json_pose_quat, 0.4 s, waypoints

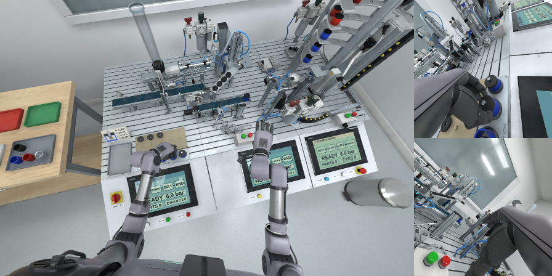R 523 -217 211, 56 -21 -80, 82 -2 57, 96, tips 15 -12 123, 26 105 124, 5 106 125, -16 106 122, -40 102 103. L 410 240 50, 2 -1 -100, -81 58 -2, 31, tips 15 -24 124, 23 -70 125, 5 -69 125, -12 -43 55, -28 -40 51. Base. Camera 216 6 886, 36 4 -93, 11 -99 0
{"right": {"position": [0.523, -0.217, 0.211], "rotation": [0.281, 0.699, 0.643, 0.142], "gripper": 0.096, "thumb": [0.015, -0.012, 0.123], "index": [0.026, 0.105, 0.124], "middle": [0.005, 0.106, 0.125], "ring": [-0.016, 0.106, 0.122], "little": [-0.040, 0.102, 0.103]}, "left": {"position": [0.410, 0.240, 0.050], "rotation": [0.006, -0.457, 0.890, -0.011], "gripper": 0.031, "thumb": [0.015, -0.024, 0.124], "index": [0.023, -0.070, 0.125], "middle": [0.005, -0.069, 0.125], "ring": [-0.012, -0.043, 0.055], "little": [-0.028, -0.040, 0.051]}, "base": [0.000, 0.000, 0.000]}

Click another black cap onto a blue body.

{"right": {"position": [0.523, -0.217, 0.210], "rotation": [0.279, 0.699, 0.644, 0.139]}, "left": {"position": [0.410, 0.240, 0.046], "rotation": [0.007, -0.453, 0.891, -0.013], "gripper": 0.035, "thumb": [0.016, -0.022, 0.125], "index": [0.023, -0.073, 0.125], "middle": [0.005, -0.072, 0.125]}}
